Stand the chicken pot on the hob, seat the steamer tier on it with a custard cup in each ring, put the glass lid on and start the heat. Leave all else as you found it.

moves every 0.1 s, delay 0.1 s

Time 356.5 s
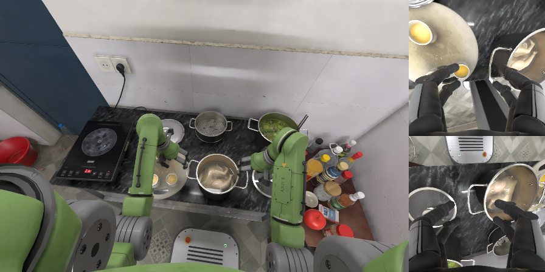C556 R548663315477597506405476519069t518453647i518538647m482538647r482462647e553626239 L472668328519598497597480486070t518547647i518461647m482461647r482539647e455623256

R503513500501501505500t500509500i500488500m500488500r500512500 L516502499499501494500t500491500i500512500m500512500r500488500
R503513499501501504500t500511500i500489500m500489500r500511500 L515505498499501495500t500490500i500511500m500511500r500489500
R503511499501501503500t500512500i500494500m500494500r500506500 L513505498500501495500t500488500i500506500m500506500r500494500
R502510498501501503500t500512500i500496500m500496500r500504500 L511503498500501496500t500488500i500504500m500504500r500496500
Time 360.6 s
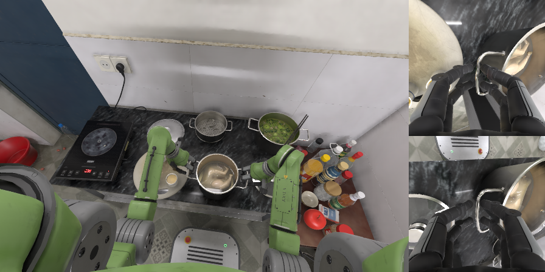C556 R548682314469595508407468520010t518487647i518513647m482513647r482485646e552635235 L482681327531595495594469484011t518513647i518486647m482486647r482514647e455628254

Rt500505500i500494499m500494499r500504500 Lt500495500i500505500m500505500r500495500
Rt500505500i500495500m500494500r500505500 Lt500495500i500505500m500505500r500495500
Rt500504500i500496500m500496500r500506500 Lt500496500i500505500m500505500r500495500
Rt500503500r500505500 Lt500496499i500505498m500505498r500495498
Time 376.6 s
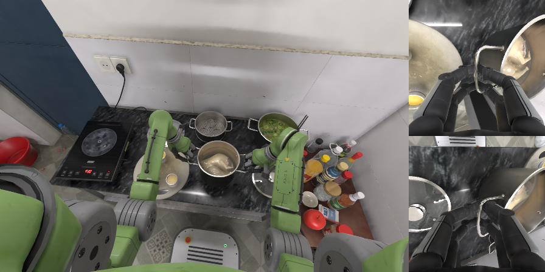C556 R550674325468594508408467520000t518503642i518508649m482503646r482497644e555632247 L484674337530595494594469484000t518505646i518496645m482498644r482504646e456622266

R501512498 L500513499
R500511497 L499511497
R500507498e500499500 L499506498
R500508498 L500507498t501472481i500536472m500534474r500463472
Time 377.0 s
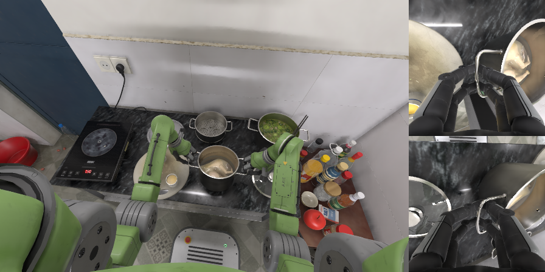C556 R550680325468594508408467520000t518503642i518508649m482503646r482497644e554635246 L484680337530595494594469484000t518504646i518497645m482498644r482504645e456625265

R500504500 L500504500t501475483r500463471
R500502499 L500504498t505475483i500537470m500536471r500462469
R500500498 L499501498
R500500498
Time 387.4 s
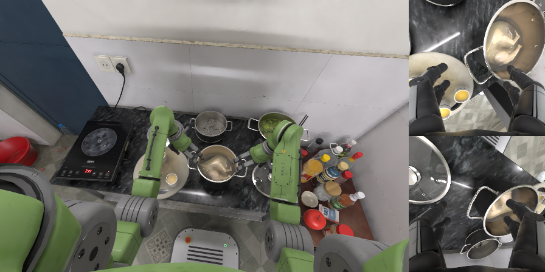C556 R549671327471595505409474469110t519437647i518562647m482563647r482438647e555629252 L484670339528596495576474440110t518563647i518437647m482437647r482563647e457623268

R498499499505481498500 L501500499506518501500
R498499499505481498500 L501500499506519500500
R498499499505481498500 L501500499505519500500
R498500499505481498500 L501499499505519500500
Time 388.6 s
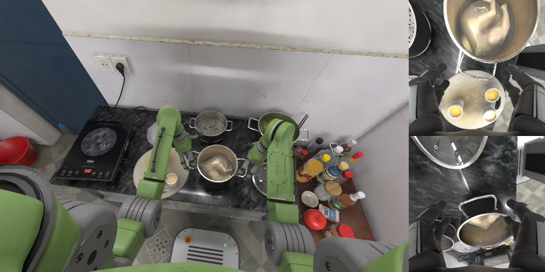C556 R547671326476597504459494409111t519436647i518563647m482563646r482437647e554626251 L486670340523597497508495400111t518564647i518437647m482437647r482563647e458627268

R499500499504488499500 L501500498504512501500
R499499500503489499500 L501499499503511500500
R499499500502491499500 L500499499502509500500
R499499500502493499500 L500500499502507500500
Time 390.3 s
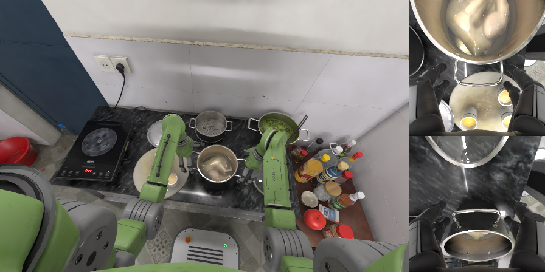C556 R547683325478597505480501402111t519436647i518563647m482563646r482437647e553628248 L487681340522598498485502401111t518564647i518437647m482437647r482563647e458632267

R500505499 L500506499
R500502498
hold
hold
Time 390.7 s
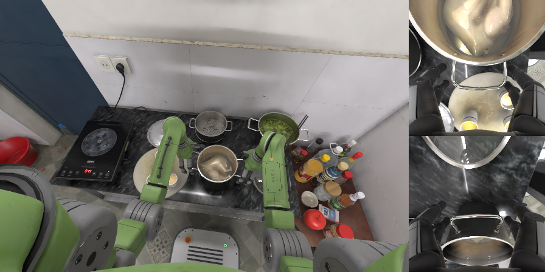C556 R547685325478597506479501402111t519436647i518563647m482563646r482437647e553629248 L487684340522598499484502401111t518564647i518437647m482437647r482563647e458633267

Lt500491500i500507500
Lt500477503i500519503
Lt500470503i500519503
Lt500469500i500519501
Lt501498498i500519500
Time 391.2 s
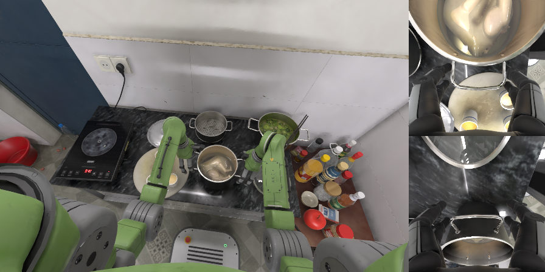C556 R547685325478597506479501402111t519436647i518563647m482563646r482437647e553629248 L487684340522598499484502401080t518546649i518451649m482437647r482563647e458633267

Lt501501497i500519500
hold
R500499499 Lt500493499i500511500
Lt500490500i500507500
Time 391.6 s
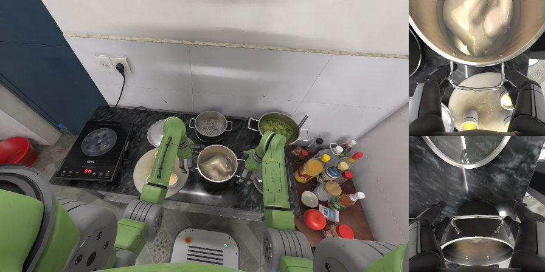C556 R547685325478597506479501402111t519436647i518563647m482563646r482437647e553629247 L487684340522598499484502401076t519548647i518456649m482437647r482563647e458633266

hold
hold
hold
hold
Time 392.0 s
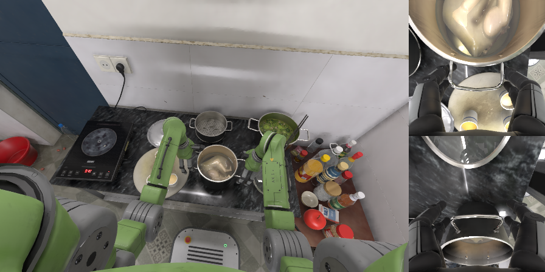C556 R547685325478597506480501402111t519436647i518563647m482563646r482437647e553629247 L487684340522598499484503401076t519546648i518454649m482437647r482563647e458633266

hold
hold
L500497499
hold
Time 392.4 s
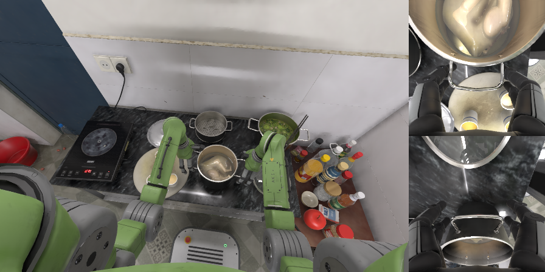C556 R547685325478597506480501402111t519436647i518563647m482563646r482437647e553629247 L487684340522598499484503401076t519546648i518454649m482437647r482563647e458633266

hold
hold
Rm500486502r500512502
Rm500481503r500519503
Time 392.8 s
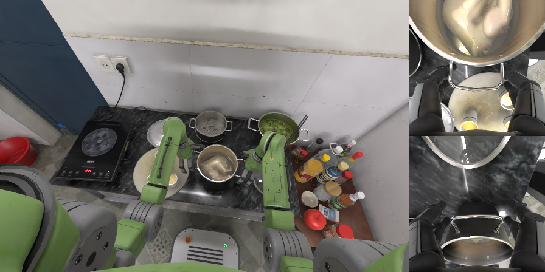C556 R547685325478597506480501402111t519436647i518563647m482563646r482437647e553629247 L487684340522598499484502401076t519546648i518454649m482437647r482563647e458633266

Rm500481502r500519502
Rm500481501r500519501
Rm500481499r500519499
Rm500481499r500519499
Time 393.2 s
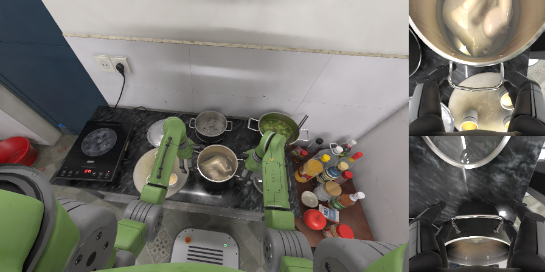C556 R547685325478597506479501402111t519436647i518563647m482546649r482454649e553629247 L487684340522598499484503401076t519546648i518454649m482437647r482563647e458633266

Rm500481499r500519499
hold
hold
hold
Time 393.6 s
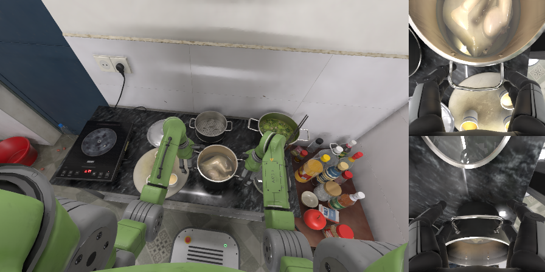C556 R547685325478597506479501402111t519436647i518563647m482543649r482456649e553629247 L487684340522598499484502401076t519546648i518454649m482437647r482563647e458633266

hold
hold
R500497499
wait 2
R500495500 L500495500
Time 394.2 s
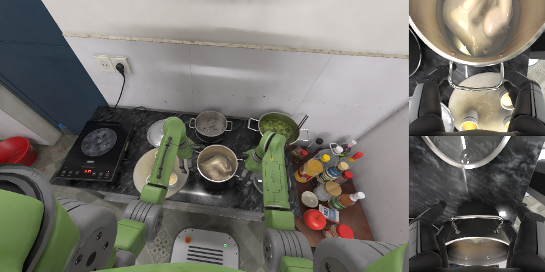C556 R547685325478597505479501402111t519436647i518563647m482543649r482456649e553629247 L487684340522598499484502401076t519546648i518454649m482437647r482563647e458633266

R500492500 L500492500
R500489499 L500490499
R500488498 L500489498e500500502
R500484498 L500485498
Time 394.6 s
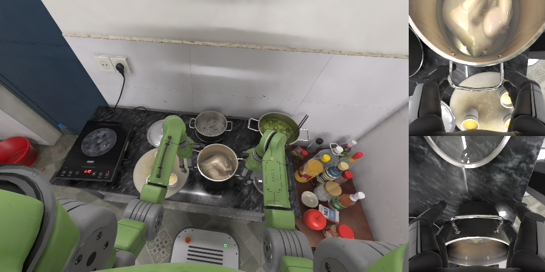C556 R547683325478597505479501402111t519436647i518563647m482543649r482456649e553629247 L487682340522598499484502401076t519546648i518453649m482437647r482563647e458633266

R500482498 L500482498
R500483499 L500482499
R499484499 L500484499
R499482499 L499483499
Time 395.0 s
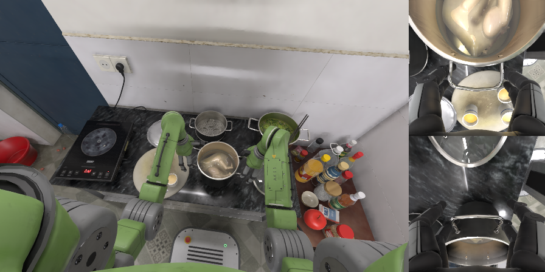C556 R547677325478597506479501402111t519436647i518563647m482543649r482456649e553627247 L487676340522598499484503401076t519546648i518453649m482437647r482563647e458631267

R500482499 L499483499
R500482499 L499482499
R500482499 L499482499
R500482499 L499483499
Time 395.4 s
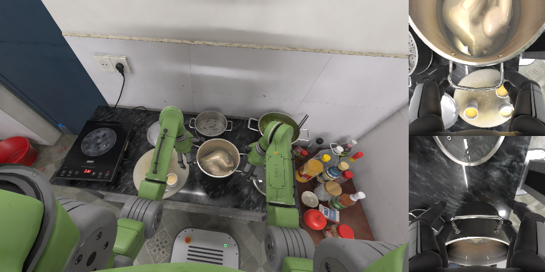C556 R547670325478597506479501402111t519436647i518563647m482543649r482456649e553624248 L487669340522598499484503401076t519546648i518453649m482437647r482563647e458628268

R501483499 L500484499
R501484499 L500484499
R501485499 L499485499
R500486499 L499487498
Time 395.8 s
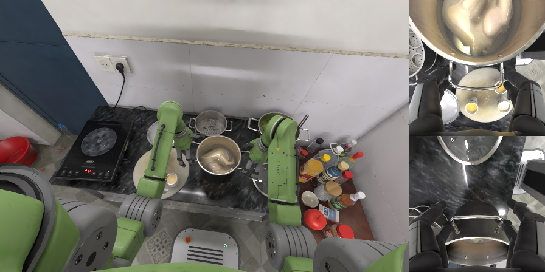C556 R547664325478597506479501402111t519436647i518563647m482543649r482456649e553622249 L487663340522598499484503401076t519546648i518453649m482437647r482563647e459625269

R500487498 L499487498
R500489498 L499488499
R501491499 L499491499
R501494499 L499494499
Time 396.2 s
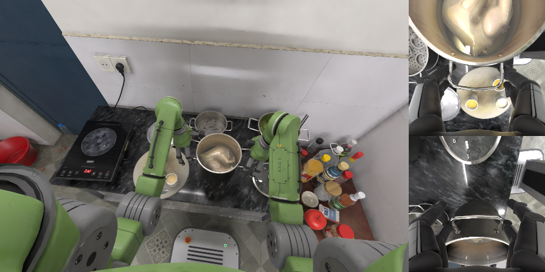C556 R547660325478597506480501402111t519436647i518563647m482543649r482456649e554620250 L487659340522598499484503401077t519546648i518453649m482437647r482563647e459622269

hold
hold
hold
L499498498 B500501500
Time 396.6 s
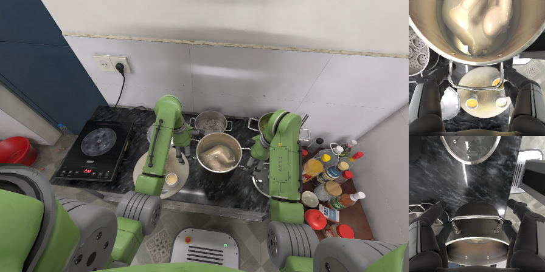C556 R547659325478597505480501402111t519436647i518563647m482543649r482456649e554619250 L487658340522598499484502401077t519546648i518453649m482437647r482563647e459621269

B500505500
B500512500
B500519500
B501525500
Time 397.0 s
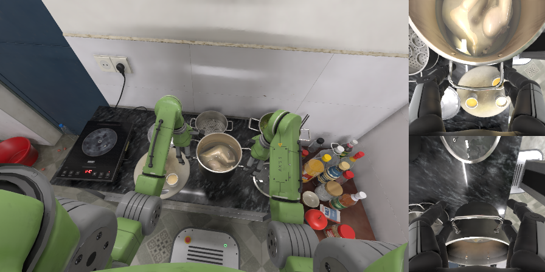C556 R547659325478597505480501402111t519436647i518563647m482543649r482456649e552619251 L486658340521598499484502401077t519546648i518453649m482437647r482563647e457622270

B501530500
B502536501
B502541501
B502546500
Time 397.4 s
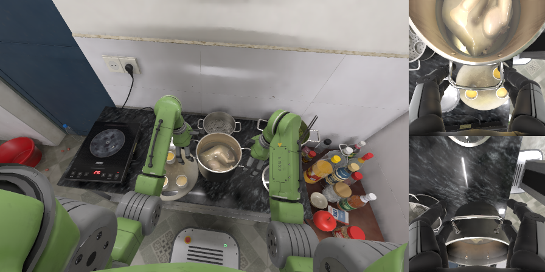C556 R547659325478597505480501402111t519436647i518563647m482543649r482456649e553619250 L486658340522598499484502401077t519546648i518453649m482437647r482563647e458622269

B502550500
B502555500
B502558501
B502562501
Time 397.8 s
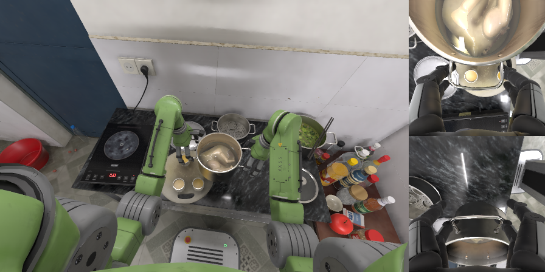C556 R547659325478597505480501402111t519436647i518563647m482543649r482456649e553619250 L486658340521598499484502401077t519546648i518453649m482437647r482563647e458621269

B502564500
B503566500
B503567500
B503569501
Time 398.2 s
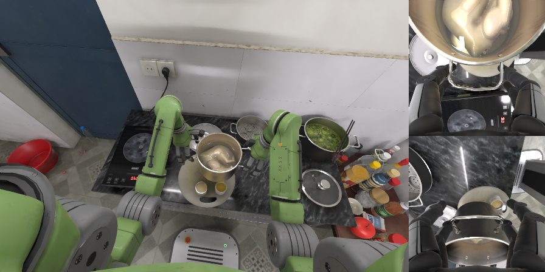C556 R548659325478597505480501402111t519436647i518563647m482543649r482456649e554619250 L487658340522598499484502401077t519546648i518453649m482437647r482563647e459621269

B502569501
B502569501
B503568500
B503567500
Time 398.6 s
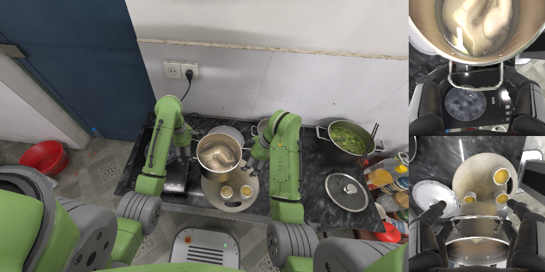C556 R547659325478597505480501402111t519436647i518563647m482543649r482456649e554619250 L487658340522598499484502401077t519546648i518453649m482437647r482563647e459621269

B503565500
B502562501
B502558501
B502555500
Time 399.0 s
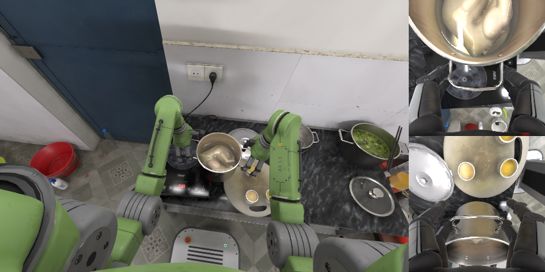C556 R548659325478597505480501402111t519436647i518563647m482543649r482456649e554619250 L487658340522598499484502401077t519546648i518453649m482437647r482563647e459621269

B502551500
B502547500
B502542500
B501537500
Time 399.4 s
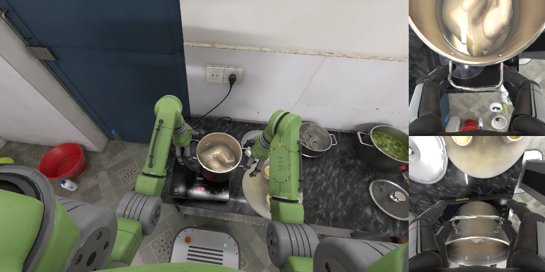C556 R548659325478597505480501402111t519436647i518563647m482543649r482456649e554619250 L487658340522598499484502401077t519546648i518453649m482437647r482563647e459621269

B501531501
B501525501
B501519500
B500513500
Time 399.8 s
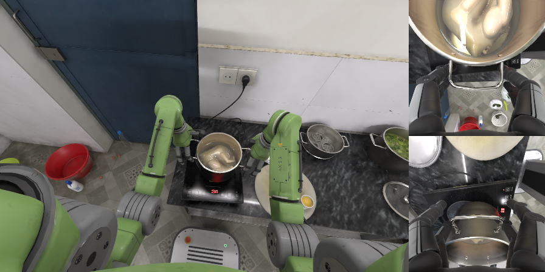C556 R548659325478598505480501402111t519436647i518563647m482543649r482456649e555619250 L487658340522598499484502401077t519546648i518453649m482437647r482563647e460621269

B500506500
hold
hold
hold
